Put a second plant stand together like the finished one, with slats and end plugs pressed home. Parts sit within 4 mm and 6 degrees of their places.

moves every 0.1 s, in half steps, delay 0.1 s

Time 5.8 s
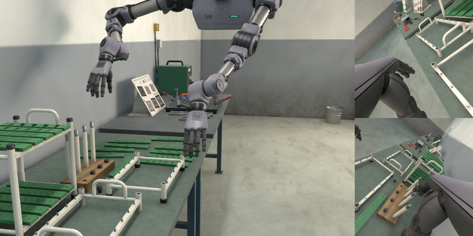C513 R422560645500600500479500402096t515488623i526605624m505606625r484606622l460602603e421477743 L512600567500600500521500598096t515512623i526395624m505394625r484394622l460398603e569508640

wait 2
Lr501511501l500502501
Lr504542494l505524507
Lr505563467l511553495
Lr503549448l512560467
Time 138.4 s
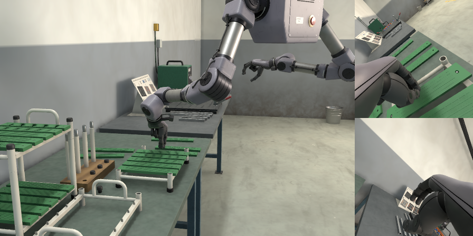C513 R598553755451578539433437540043t515518624i523576625m505576625r489540566l473538559e699538674 L483617638500600500479500402000t516457622i521447626m505455622r488457554l472460550e532541565

L481456460500514500500t499518501i501484502m500480503r500503510l501502505
L467466428500526500500t498520501i502483500m500477503l501502508
L457474408501534498500t499515501r500500507l500501506
L454476403501536498500t500506501
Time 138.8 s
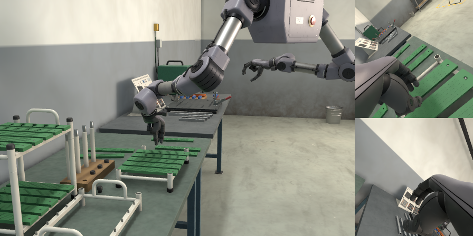C513 R597553755451578539433437540043t515518624i523576625m505576625r489540566l473538559e699538674 L477609625500600500463500407029t514475623i522431626m505432626r489460564l473463558e521528555

L453474400500538500500i500499500m500499500l500500502
L453476398500538500500t500499501i500501500
L456478410501534498500t500499500
L464482429501526498500
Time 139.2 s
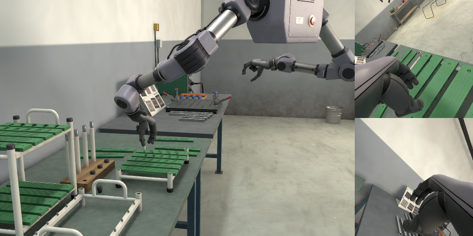C513 R597553755451578539433437540043t515518624i523576625m505576625r489540566l473538559e699538674 L467604604500600501440501420031t514476624i522430626m505431626r489460566l473463560e510515551

L478490453498518499500
L492496479t501499500i500501499
hold
Lm500501500
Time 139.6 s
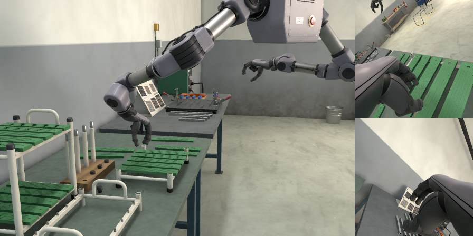C513 R598553755451578539433437540043t515518624i523576625m505576625r489540566l473538559e699538674 L465602598500600501434501425029t515475624i522432625m505431626r489460566l473463560e508513552

hold
B503501504
B510505514
B519511528
B528517543
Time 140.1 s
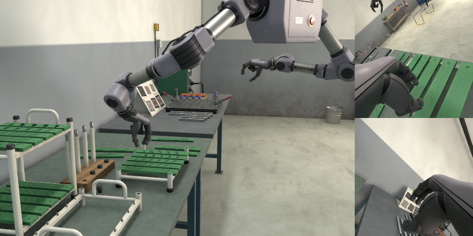C513 R592553756450578538432437538043t515518624i523576625m505576625r489540566l473538559e693538679 L464603596500600500436501423029t515475624i522432625m505432626r489460566l473463560e507514550

B535522555
B541527565
L498500499 B546530572
B547531574
